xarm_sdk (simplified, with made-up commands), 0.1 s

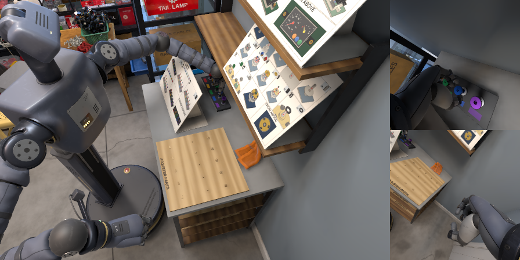R 441 -300 352, 0 0 -100, 76 65 0, 11, tips 17 28 107, 17 66 108, 6 43 74, -10 40 66, -21 39 60. L 483 606 75, 2 -14 -99, 4 -99 14, 30, tips 15 -25 124, 24 -69 125, 6 -69 125, -10 -40 66, -21 -39 59. Base. Camera 661 -401 1082, -19 55 -81, 95 31 -1
right.set_servo_cartesian([441.3, -300.4, 351.9, 180.0, -0.3, 130.4])
right.set_gripper_position(100)
right.move_thumb(17.0, 28.3, 106.6)
right.move_index(17.3, 65.9, 108.3)
right.move_middle(6.4, 43.3, 73.9)
right.move_ring(-9.6, 40.1, 65.7)
right.move_little(-20.9, 39.0, 59.6)
left.set_servo_cartesian([482.6, 605.8, 75.1, 172.1, -0.7, 2.3])
left.set_gripper_position(261)
left.move_thumb(15.2, -24.6, 124.0)
left.move_index(24.0, -69.1, 125.1)
left.move_middle(6.4, -69.2, 125.3)
left.move_ring(-9.8, -39.9, 66.0)
left.move_little(-21.5, -39.2, 59.3)
base.move(0.0, 0.0, 0.0)

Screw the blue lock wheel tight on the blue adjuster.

right.set_servo_cartesian([441.6, -300.4, 351.6, 180.0, -0.3, 130.4])
right.set_gripper_position(103)
right.move_thumb(17.0, 28.4, 106.6)
right.move_index(17.1, 65.8, 108.2)
right.move_middle(6.4, 43.4, 73.1)
right.move_ring(-9.6, 40.0, 65.7)
right.move_little(-21.3, 39.1, 58.9)
left.set_servo_cartesian([482.0, 605.9, 68.3, 171.9, -0.2, 29.1])
left.set_gripper_position(263)
left.move_thumb(14.9, -24.8, 124.0)
left.move_middle(6.5, -68.9, 125.4)
left.move_ring(-9.9, -39.8, 66.0)
left.move_little(-20.8, -39.3, 58.7)
